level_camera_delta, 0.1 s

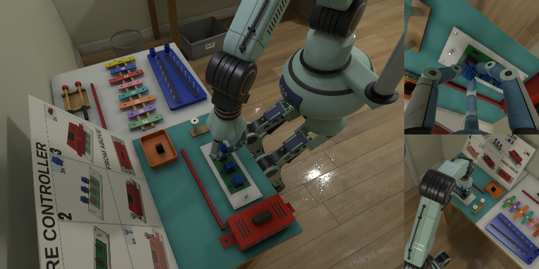R 49 562 367, 0 100 0, 46 0 -89, 19, tips 0 -17 146, 15 9 146, -16 9 146. Camera 1420, -1 81 59, 100 1 0

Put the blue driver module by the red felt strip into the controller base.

R499505500500500500485t500510496i488492494m512492494
